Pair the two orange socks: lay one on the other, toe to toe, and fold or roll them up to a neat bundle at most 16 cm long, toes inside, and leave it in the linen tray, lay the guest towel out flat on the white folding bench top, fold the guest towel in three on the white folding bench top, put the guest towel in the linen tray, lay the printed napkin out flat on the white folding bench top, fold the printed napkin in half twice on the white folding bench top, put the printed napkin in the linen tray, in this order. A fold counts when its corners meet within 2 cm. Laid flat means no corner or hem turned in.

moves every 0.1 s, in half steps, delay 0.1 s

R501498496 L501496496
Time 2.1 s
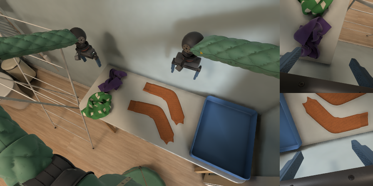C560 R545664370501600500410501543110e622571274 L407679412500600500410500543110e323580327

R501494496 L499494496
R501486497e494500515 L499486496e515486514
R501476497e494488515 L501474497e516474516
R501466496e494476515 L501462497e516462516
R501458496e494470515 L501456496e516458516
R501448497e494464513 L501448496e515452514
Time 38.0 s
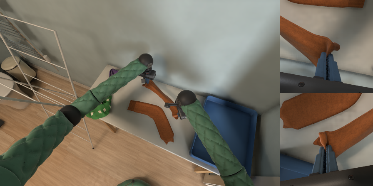C560 R542711330500600500483500599003e590671213 L495710392500600500410500543003e395665314

hold
hold
hold
hold
hold
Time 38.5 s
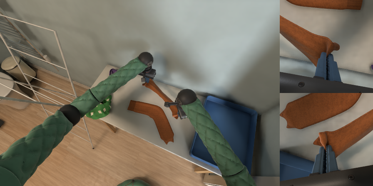C560 R542710330500600499483501599003e590670214 L495709392500600500410500543003e395664314

hold
hold
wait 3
R487498475500496500500 L476496464502498499500
R475498449500492500500 L452496431502494499500
R469498438500490500500 L442500418500490500500
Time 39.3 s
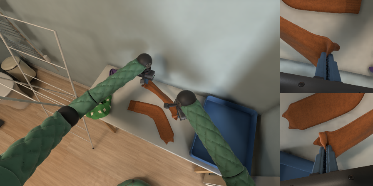C560 R539710326500600499480500598003e591671210 L491709385500600501409500541003e388667310

R469500443500490500500 L447500423498490501500
R474506452500490500500 L455506433498490501500
R479508461498490501500 L462508447500490500500
R481508468498492501500 L470508459500490500500
R486510475500492500500 L475510468499492503500
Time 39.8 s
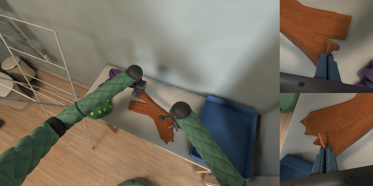C560 R532711314500600499472501596003e592674203 L479710369501600501405500532003e374673300

R487516481500494500500e501500497 L479518475
R489524487 L484526484500498500500
R492532488 L487534487
R491538486 L490538489
R489534487 L491534486
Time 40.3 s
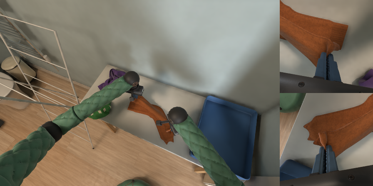C560 R529719310500600499470501595003e591676200 L475718365500600500405500530003e370675296

R487528487 L491528484
R489524487 L489522487
R491522486 L487520487
R491524486 L489520487
R490522489 L490520489
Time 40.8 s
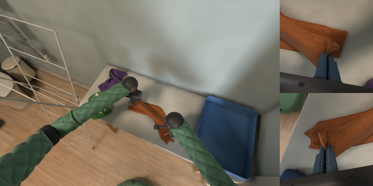C560 R526726307500600499470501595003e589678197 L472726362500600500405500530003e367677292

R492522490 L491522490
R495518491 L493520492
R497518490 L495520491
R497518490e497500505 L496518493
R498518492 L496516493
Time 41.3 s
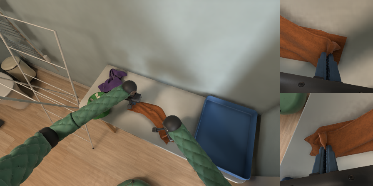C560 R524732305500600499470501595003e587680195 L470732360500600500405500530003e365678289

R499516496 L498514494
R499510496 L499508496
hold
hold
hold
R501498502 L505498496
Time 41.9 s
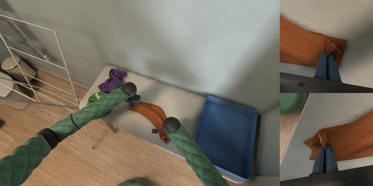C560 R524735305500600499470501595003e587680195 L470734360500600500405500530003e365679289

R500498506 L509498495
R498498507 L509498495
R497496505500500500514 L507498496500500500515
R500496500500500500505 L505498496500500500505
R501498497500500500510
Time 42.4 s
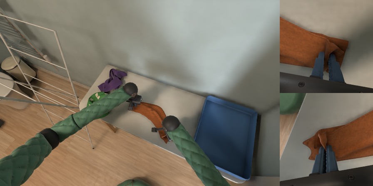C560 R524735307500600499470501595017e586680197 L472735359500600500405500530018e366679289

L501498497500500500493
L501496497500500500506
R502498499500500500494
hold
L499498498
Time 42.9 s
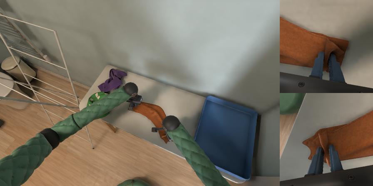C560 R524735307500600499470501595012e586680197 L472734359500600500405500530013e366679289

R501498496502500499508 L499498498500500500507
hold
R501498496500500500500 L501498497
hold
hold
hold
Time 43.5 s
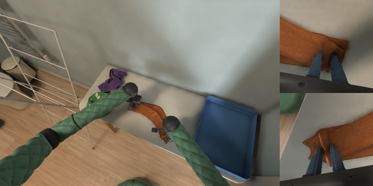C560 R524735307500600499470501595019e586680196 L472735359500600500405500530020e366679289

hold
hold
hold
hold
R501498497
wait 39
R501498497500500500507 L501498497502500499506
L500498500
L497498499500500500500
hold
R501498496500500500507 L499498498500500500507
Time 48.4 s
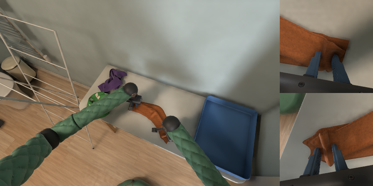C560 R524735307500600499470501595026e586680196 L471735359500600500405500530026e366679289

hold
R503500495500500500506 L500500500500500500507
hold
R504498494500500500507 L497498499500500500506e506496511
R504498494 L496498499
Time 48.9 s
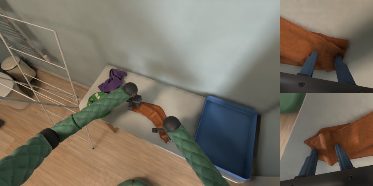C560 R524735306500600499470501595046e587680196 L471735360500600500405500530045e366679289

R504498494 L494498500
hold
hold
hold
R501486497 L499486498
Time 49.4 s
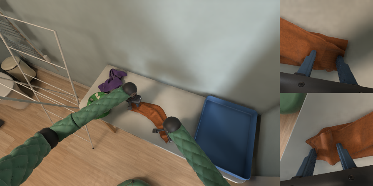C560 R525735306500600499470501595046e587680195 L470735360500600500405500530046e365679289

R502474499 L499472498
R502466499 L499460498
R501464496500500500510 L499456498
R503456495 L496450499
R508446493500500500521e516484511 L487446500
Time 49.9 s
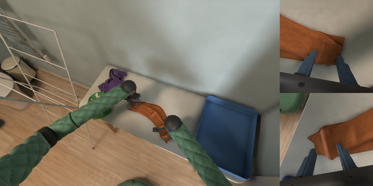C560 R525728306500600499470501595048e588679196 L470727360500600500405500530046e363677291

R518440490 L477440506
R527432485500500500510 L465432514
R533424479 L456422519
R534422476 L456420519
R523448482 L470446512
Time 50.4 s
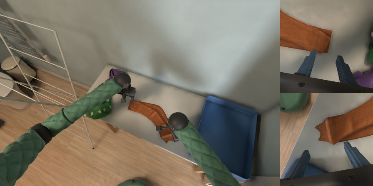C560 R531711302500600499470501595077e596673194 L461710364500600500405500530046e356671295

L490480503
hold
hold
hold
L501496496
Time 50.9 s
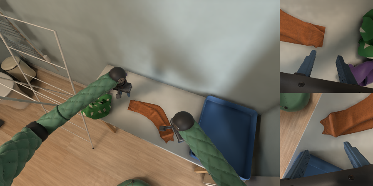C560 R533707301500600499470501595077e597673194 L459706365500600500405500530046e355670295

hold
L503496495
hold
hold
hold
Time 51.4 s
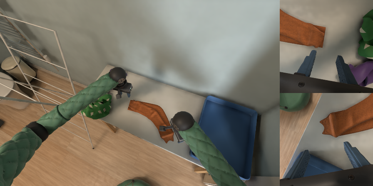C560 R533707301500600499470501595077e597673194 L459706365500600500405500530046e355670295

R527490506502494499503 L525496475506494500500
R551480515503486497497e533468510 L551496452515488499504
R563474519504484494500 L565496443516486499500
R561474520504484494493 L565498447516486497500
R559478519503484495500 L561500448516486497497
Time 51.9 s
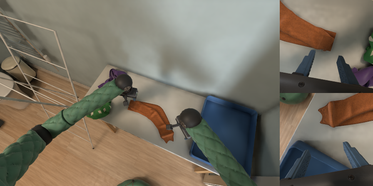C560 R545703305503600502459500591073e604666194 L471705355501599511402499521050e361676291

R554480518503484495500 L559500449516488499500
R552480517503486495500 L557500448515488499500
R554478518503484495497 L557500443514486498500
R547482516503484495500 L555500444516486497500e545524483
R545482517504484494500 L556498446516486497500
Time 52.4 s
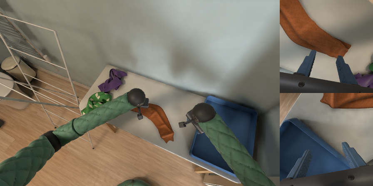C560 R559698310507600504446500584070e611659195 L487706341500597525400498508047e371683285

R542484514504486494500 L555496450516486497505
R540484514503484495496 L555498448516486497500
R539484515503484495500 L552498447516488499500
R539486515504484494500 L552498447516486499497
R534488514503486497500 L552504447517484501500e564520483
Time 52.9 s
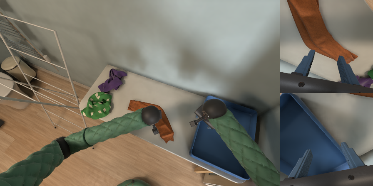C560 R570695314511599509435500576066e616653194 L502706327498592539400500495052e384690279

R532486515503486497500e514478510 L557516441520480504500
R531486517503486497500 L562532438525478505500
R530488515503488497500 L561544436525478505500
R526490515503488497500 L557552437523478505500e577520460
R530486515503488497500 L551554443523478505500
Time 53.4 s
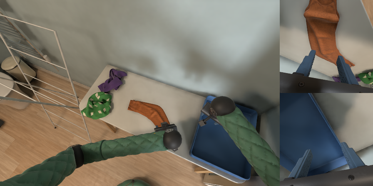C560 R577693318512599512426500567066e620648195 L518716311485582555403499475049e403696269

R500498500500500500500 L500498500500500500500
hold
R498506501
hold
hold
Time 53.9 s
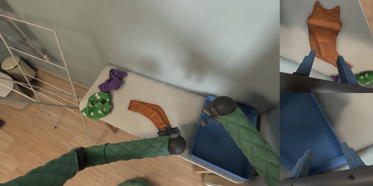C560 R578694318512599512426500567066e620648195 L518716311485582555403499475049e404696268

hold
Re489512504
Re482522504
Re480526502
L495496497
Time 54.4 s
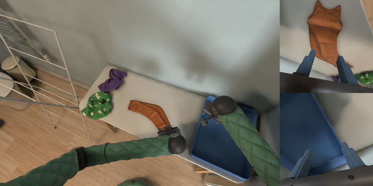C560 R579694319511599512426500567066e617652194 L519716312484582555403498475049e403696268

hold
hold
hold
hold
Re485518505
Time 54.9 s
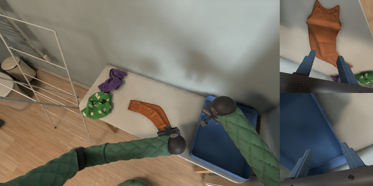C560 R578693318512599512426500567066e617652194 L518716311485582555403498475049e403696268

Re465542501
Re449560500
Re443562500
Re438562503
Re436560504
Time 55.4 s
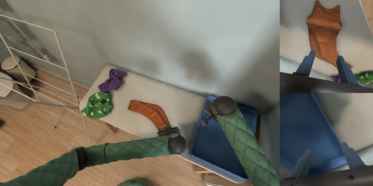C560 R578693318511599512426500567066e605666192 L518716311485582555403498475049e403696268

Re433558507
Re432554510
Re430552512
Re437542512
hold
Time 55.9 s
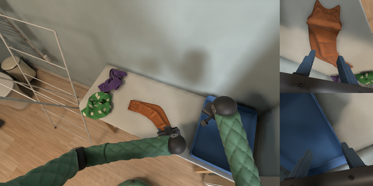C560 R578694318511599512426500567066e588680193 L518716311485582555403498475049e403696268

hold
hold
R497496499
hold
L501502496502498499500
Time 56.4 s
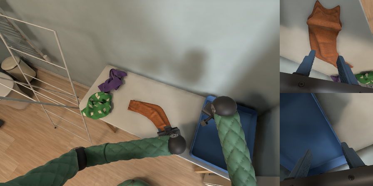C560 R578693318512599512426500567066e587680193 L518716311484582555403498475049e403696268

L513518481509492501500
L525536467516486503500
L527542468518482505500
L522538478518484505500
L510532491511490503500e527502493
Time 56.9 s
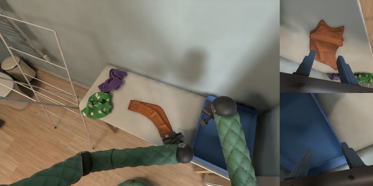C560 R578693318512599512426500567066e587680193 L524725305475574562407499463049e412698262

L499532496
L494530502
L498526501
L499522498
L499518498
